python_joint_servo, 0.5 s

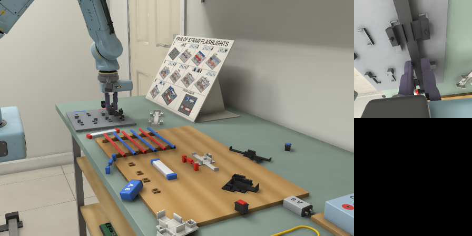R joints 5 36 17 126 -33 25 -61, 461 58 45, 0 0 -100, 100 -3 0, 13. Torso joints 526. Base. Camera 155 -1092 333, 42 87 -27, 90 -44 0
arm.servo_j([0.085, 0.621, 0.289, 2.203, -0.579, 0.431, -1.057])
arm.gripper.move(0.013)
torso.move(0.526)
base.move(0.000, 0.000, 0.000)

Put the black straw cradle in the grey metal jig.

arm.servo_j([0.061, 0.656, 0.256, 2.205, -0.586, 0.383, -1.021])
arm.gripper.move(0.000)
